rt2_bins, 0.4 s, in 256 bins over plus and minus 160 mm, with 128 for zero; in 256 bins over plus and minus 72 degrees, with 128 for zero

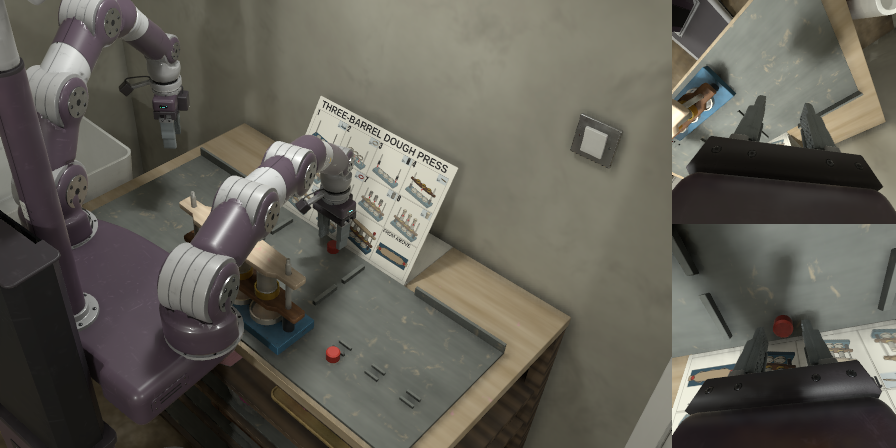R 596 -46 51, -1 0 -100, 10 99 0, 49. L 456 330 241, -1 0 -100, 79 62 -1, 50. Base. Camera -467 -836 1226, 61 45 -65, 62 -78 4

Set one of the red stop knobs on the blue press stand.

0 128 128 126 128 128 128 115 128 128 128 128 128 128 120 128 128 128
